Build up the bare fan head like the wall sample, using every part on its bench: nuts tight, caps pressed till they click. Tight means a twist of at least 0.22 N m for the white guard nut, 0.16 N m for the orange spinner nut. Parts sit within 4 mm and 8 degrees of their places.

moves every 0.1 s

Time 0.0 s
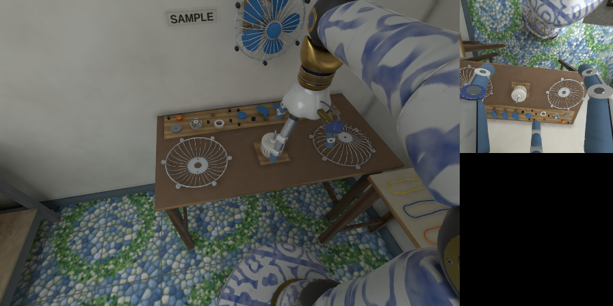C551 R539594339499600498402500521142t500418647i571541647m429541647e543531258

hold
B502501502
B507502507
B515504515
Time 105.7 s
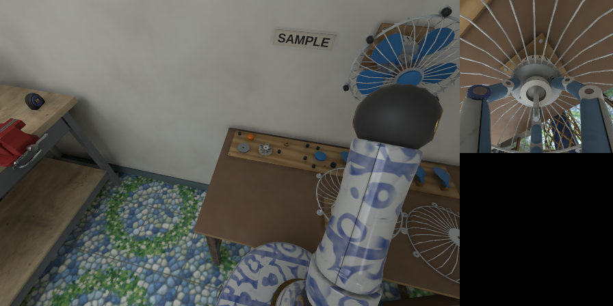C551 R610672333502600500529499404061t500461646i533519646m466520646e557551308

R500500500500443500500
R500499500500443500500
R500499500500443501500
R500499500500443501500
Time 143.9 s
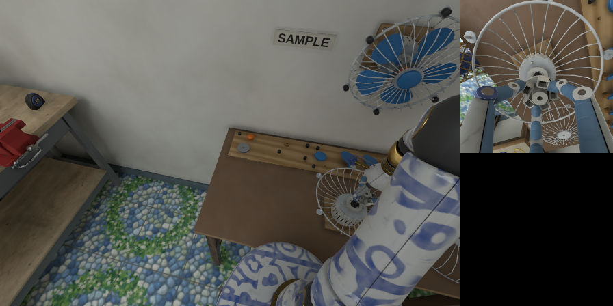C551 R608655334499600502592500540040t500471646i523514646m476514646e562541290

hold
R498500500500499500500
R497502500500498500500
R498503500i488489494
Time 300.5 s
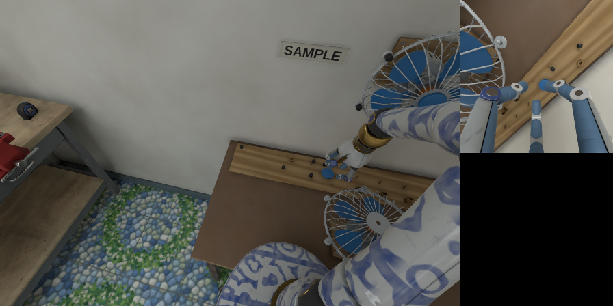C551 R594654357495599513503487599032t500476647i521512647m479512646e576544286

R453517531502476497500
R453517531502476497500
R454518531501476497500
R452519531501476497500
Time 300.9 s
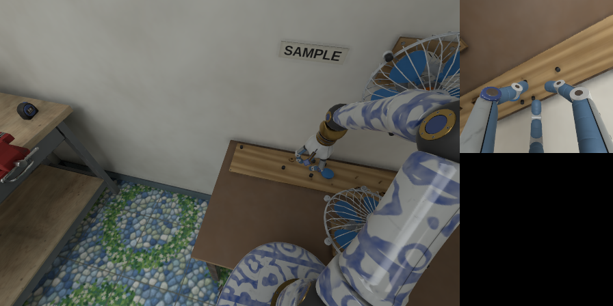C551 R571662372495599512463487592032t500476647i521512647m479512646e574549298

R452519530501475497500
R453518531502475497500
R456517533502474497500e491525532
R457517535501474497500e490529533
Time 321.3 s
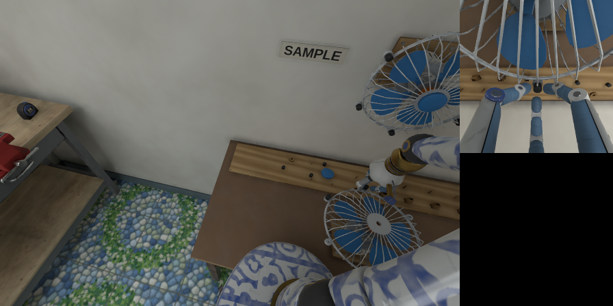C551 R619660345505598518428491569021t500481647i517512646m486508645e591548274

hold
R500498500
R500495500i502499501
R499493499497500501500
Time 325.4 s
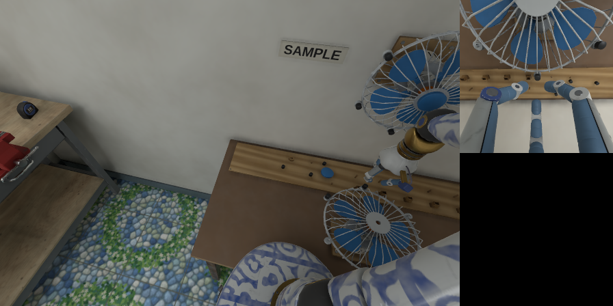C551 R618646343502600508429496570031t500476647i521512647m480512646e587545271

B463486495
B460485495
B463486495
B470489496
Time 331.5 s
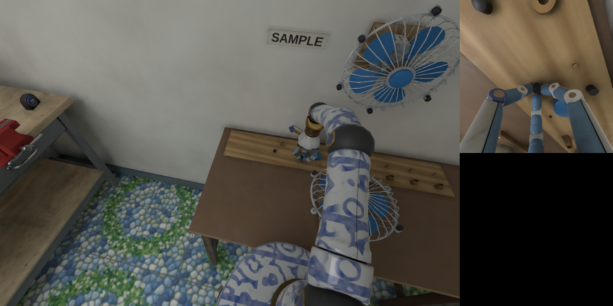C551 R584693401502600495597499523011t500485646i512509646m492505644e569593333

hold
R499498499
R497490495500501500500
R493481490500502500500
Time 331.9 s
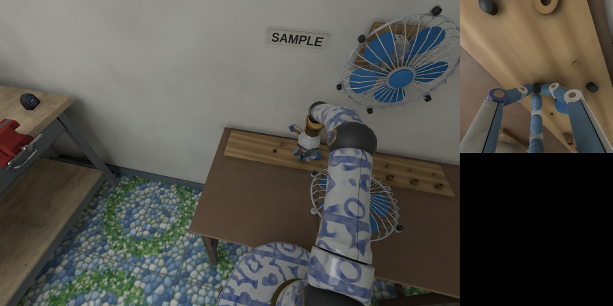C551 R583690399502600495597499523010t500485646i512509646m492505644e569591332

R483476478500505501500i497493497
R472476466500508501500
R468477458500510500500
R469479454500512500500
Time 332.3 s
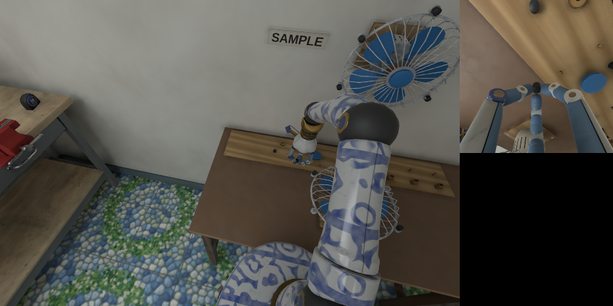C551 R572680385501600497599499511010t500485646i513508646m492505644e564571324

R472482452499513500500
R472483451499514500500e485463471
R473483451499515500500e485465469
R475483451499515499500e483468468
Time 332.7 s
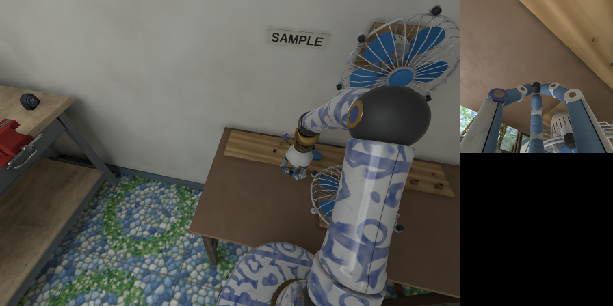C551 R560673364501600497599498490010t500485646i513508646m492505644e557554311

R479481450499516499500
R483479449499516499500
R489478450498516499500
R495477451498516499500
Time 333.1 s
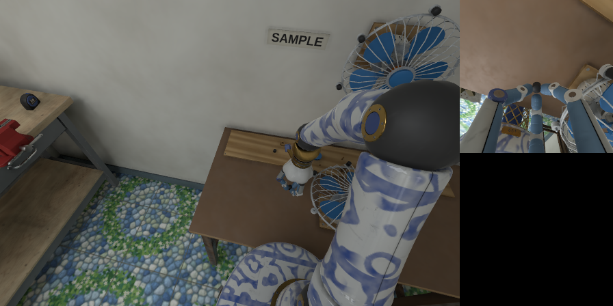C551 R554664343503600497594496467010t500485646i513508646m492505644e550541294

R506475452499516499500
R518474454499515499500
R530475459499514500500
R538479462499512501500
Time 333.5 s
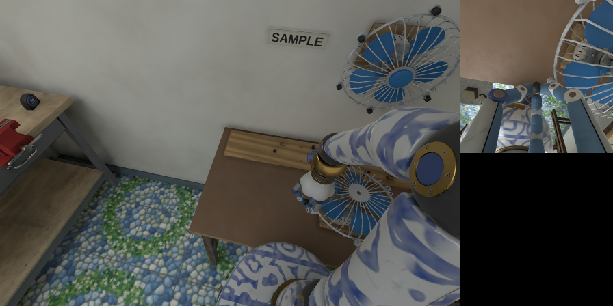C551 R563654324502600497585496448010t500485646i513508646m492505644e548533273

R544485463499511501500
R546492463500510501500
R546498463500508501500
R546503462501507502500
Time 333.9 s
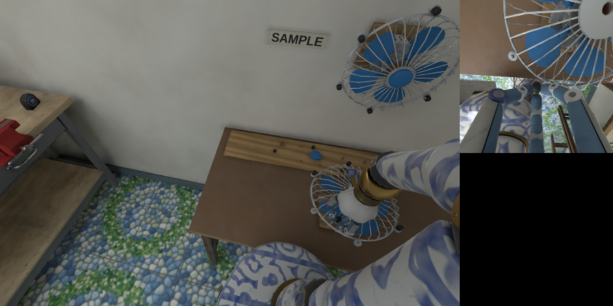C551 R582651308499600498577500437010t500485646i513508646m492505644e548531262

R543508464501507502500
R538513468500506502500
R524515481500503501500
R512515493
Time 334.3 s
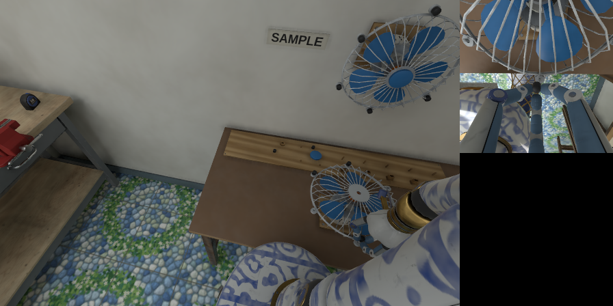C551 R594656298495600500573503432010t500485646i513508646m492505644e553532265

R504509498
R501503499t500503499i498495499m498501501
hold
hold
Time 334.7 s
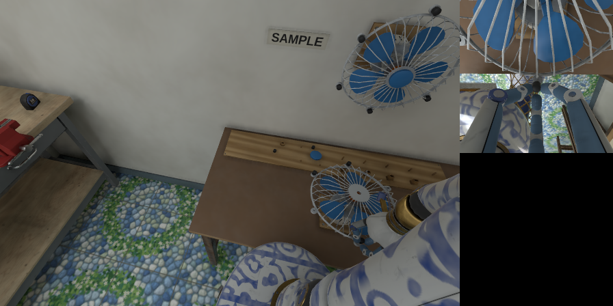C551 R595658297496600500573503432012t500485647i514508647m491506644e555533267

R501502501t500504499
R501503501
R500504501i496496497
R499504500
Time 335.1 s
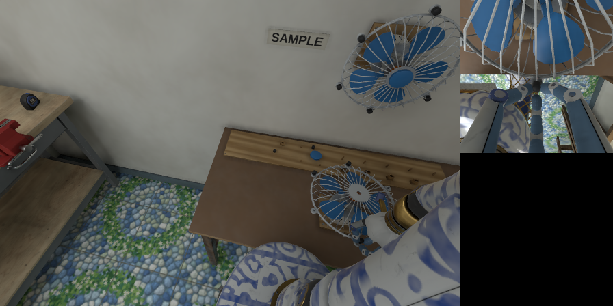C551 R595659297496600500573503432012t500485647i514508647m490506645e556533268

R499504500
R500504500
hold
hold
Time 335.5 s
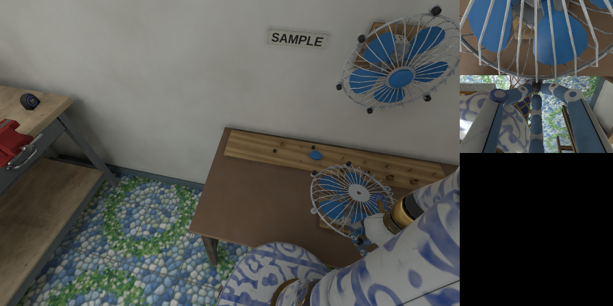C551 R595661297496600500573503432012t500485647i514508646m490506645e557533269

hold
Rt500502499i498498499
Rt500499500i499500500
Ri501500500m499501500
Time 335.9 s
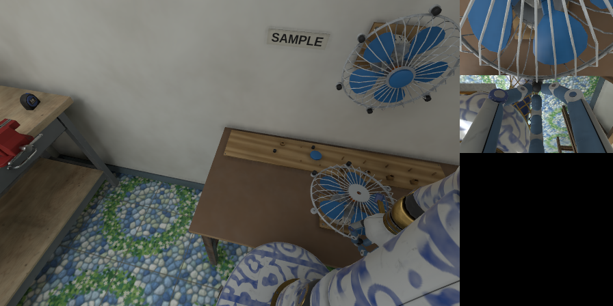C551 R595661297496600500573503432013t500484647i514509647m490506645e557533269

Rt500498500i502500500m498501500
Rt500498500i503501500m497502500
Rt500497500i503501500m497502500
Rt500496500i504502500m497502500
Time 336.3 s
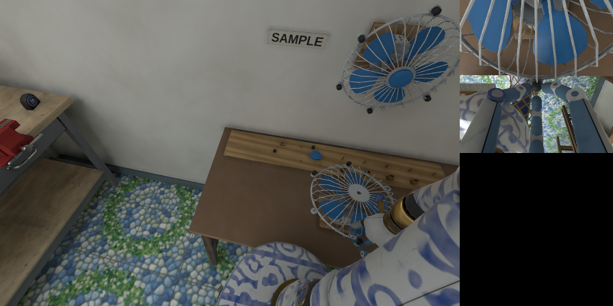C551 R595661297496600500573503432019t500481647i517510647m488508645e557533269

Ri502501500m496502501
Rm496502502
Rm496502502
R500498500
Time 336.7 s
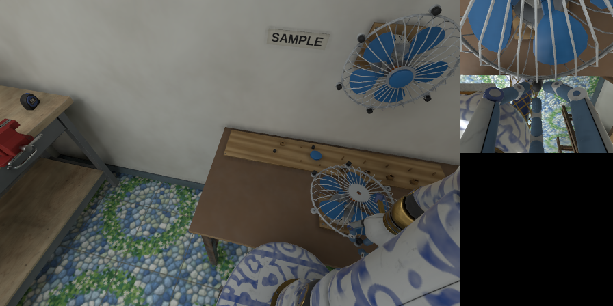C551 R595661297496600500573503432025t500479647i518510647m483510646e557533269

R501494500
R502491502500500499500
R503491506500500498500m499500500
R503494507500500498500
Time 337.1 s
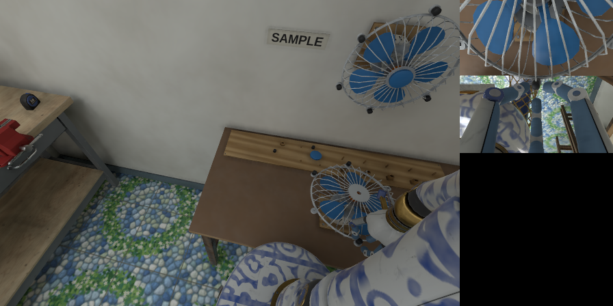C551 R596658299498600500573501432026t500479647i518510647m483510647e555533267

R502497504
hold
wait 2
R499500500t500506499i495498500m504498500
R498499500
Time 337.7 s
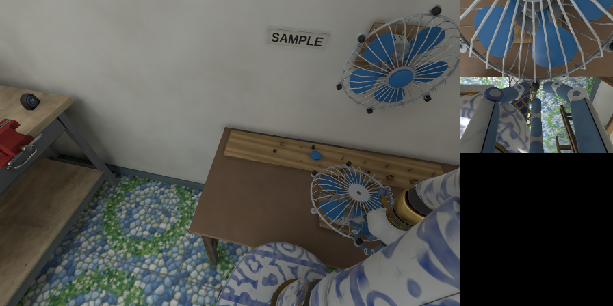C551 R597657300499600500573501432026t500479647i518510647m482510647e555533267

Rt500506500i495497500m504497500
R500500500t500505500i495497500m505497500
R500503500t500504500i495497500
R500505501t500505500i495497500m505497500
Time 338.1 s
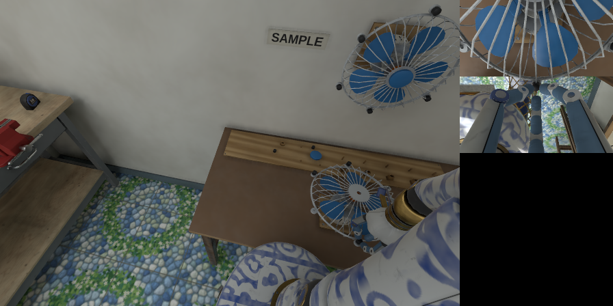C551 R596657300499600500573501432013t500487647i513507647m487507647e555533267

R500506501t500505500i495497500m505497500
R500506500t500505500i495497500m505497500
R499506500t500505500i495497500m505497500
R499507500t500505497i492495495m508496495
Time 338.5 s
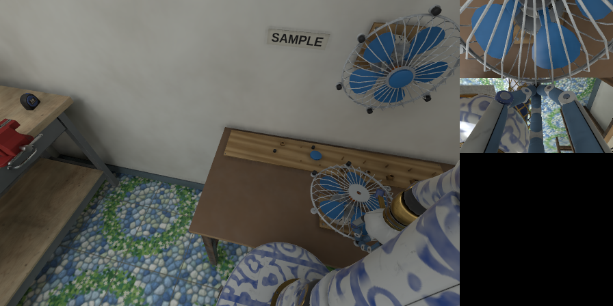C551 R596659300499600500573501432002t500492647i508505648m491505648e556533269

R499507500500500500500
hold
hold
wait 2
R498507499
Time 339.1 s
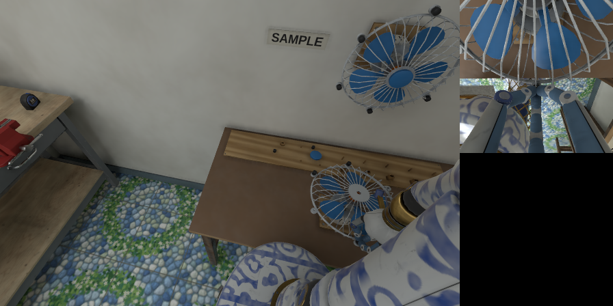C551 R596660300499600500573501431001t500492646i507505646m491505646e556533269

R498508499
R498509499
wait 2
R498498500t500503499i495497498m506497498
R498487501t500495500i502501500m498501500
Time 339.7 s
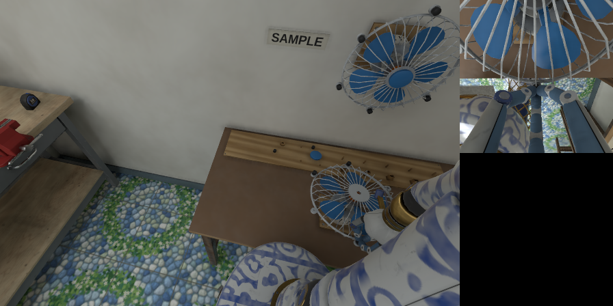C551 R596659300499600500573501431001t500492646i508504646m492504646e556533269

R495478505t500486501i510506500m490506500
R490475512t500484501i513508501m487508501
R481478527m489507501
R471483539
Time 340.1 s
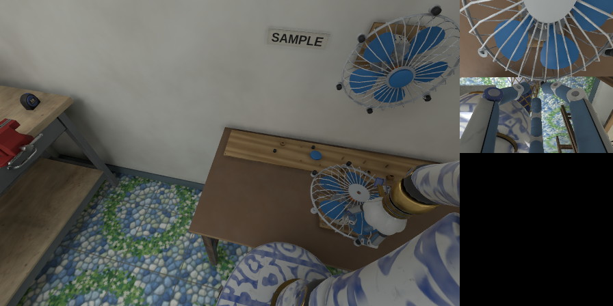C551 R593651304499600500573501431023t500479646i516510646m484510646e551532263

R465488544i503501500
R463491544
R464497547
R466503549
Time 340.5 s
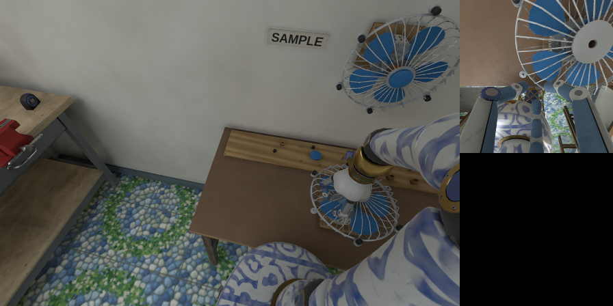C551 R578646322500600499573500432031t500476647i520512647m480512647e549532268

R468509549501501501500
R471514547
R474520547501503500500
R477525547501504500500
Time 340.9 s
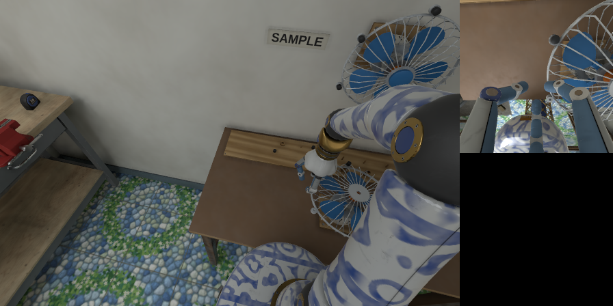C551 R564651345500600499571500430032t500476647i521512646m480512647e550537285

R482529548501506500500
R487532548501508500500
R491534550501509500500
R493534551502509500500
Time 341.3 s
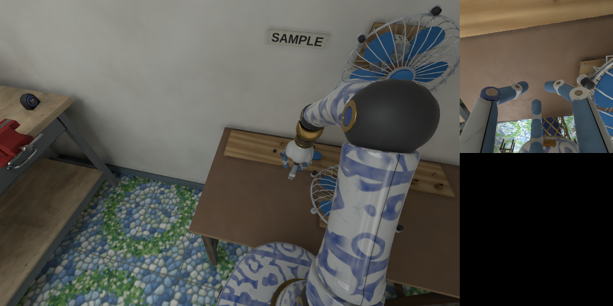C551 R558663363500600499565499424032t500476647i521512646m480512647e549548306

R493531551502508500500e499536541
R493527549502506499500e498537537
R493526551502504499500e496541535
R494526552502502499500e496545533
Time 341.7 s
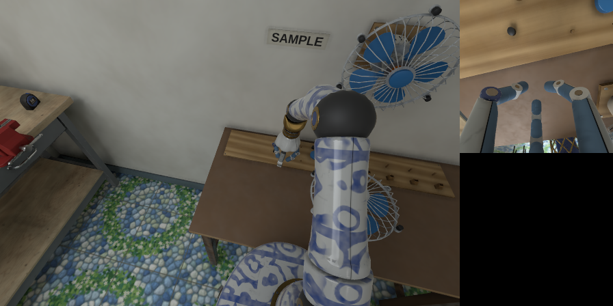C551 R555675384500600499557499418032t500476647i521512646m480512647e548565323

R496526552502501499500
R497524548
R498520538
R499514526502500499500
